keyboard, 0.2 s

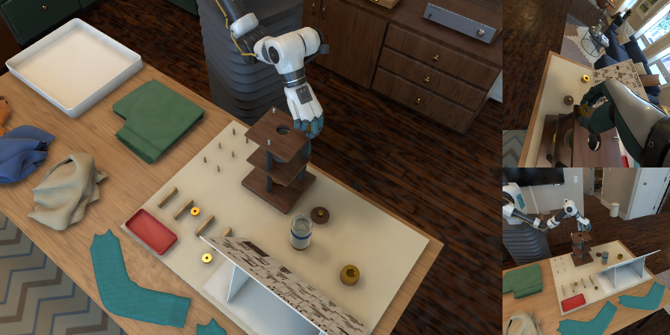R 125 910 750, 1 100 1, 47 0 -88, 19, tips 14 30 124, 24 64 125, 6 63 124, -9 40 60, -21 40 55. Base. Camera 1199, -3 83 56, 100 3 0

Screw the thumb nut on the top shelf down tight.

> a1 f1 e23 x15 thumb 0 0 1 ring 0 1 -1 little -1 0 -1
